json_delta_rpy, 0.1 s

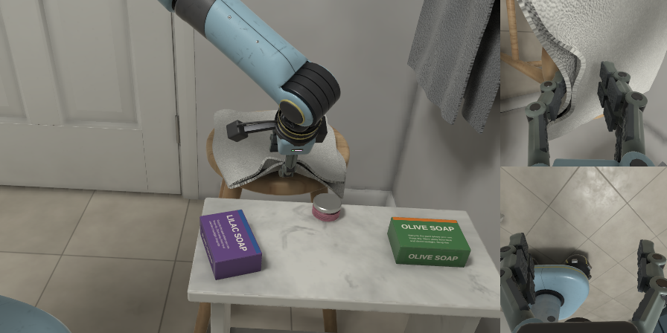R 628 -242 633, -1 0 -100, 0 -100 0, 104. L 167 645 489, -45 35 -82, -66 49 57, 36. Camera 645 97 955, -60 58 -56, 68 73 4

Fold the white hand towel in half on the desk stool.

{"left": {"position": {"x": 2.4, "y": -1.3, "z": -2.5}, "grip": 0.15}}
